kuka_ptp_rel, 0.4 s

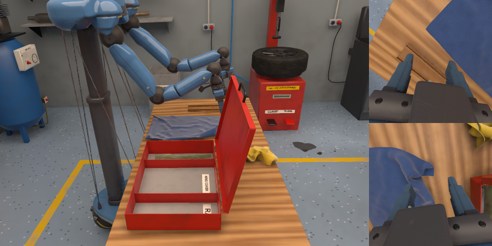R joints -3 26 93 -1 -107 3, 613 -186 199, 21 0 -98, 0 -100 0, 61. L joints -9 39 72 -1 -102 -51, 675 123 207, 15 0 -99, -85 -50 -13, 60. Torso joints 791. Base. Camera 476 -1588 834, -5 89 -45, 100 3 -4

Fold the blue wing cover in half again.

R: PTP_REL {A1 0.02, A2 -0.07, A3 0.08, A4 0.00, A5 0.01, A6 -0.02}
R: GRIP(60.8)
L: PTP_REL {A1 0.03, A2 -0.09, A3 0.11, A4 0.01, A5 0.01, A6 -0.03}
SET_torso({t1 -36.2})
